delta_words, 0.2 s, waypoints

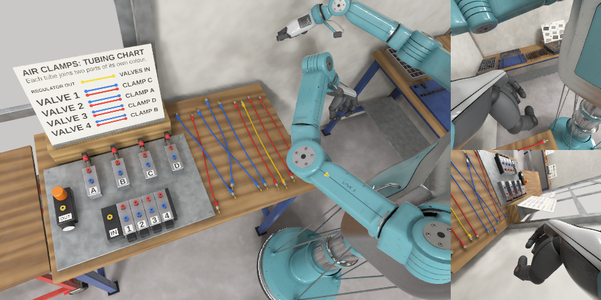R 316 734 924, -19 87 47, -90 4 -43, 11, tips 17 29 106, 17 66 108, 6 43 74. L 468 736 567, 21 86 -46, -88 -4 -47, 11, tips 17 -29 107, 18 -66 107, 6 -44 75. Base. Camera 1125, 11 86 50, 99 -12 0

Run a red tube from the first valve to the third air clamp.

R down 20 open 1t500500499i500500500m500500500 L down 19 away 1 open 1t500501500i500500500m500500501
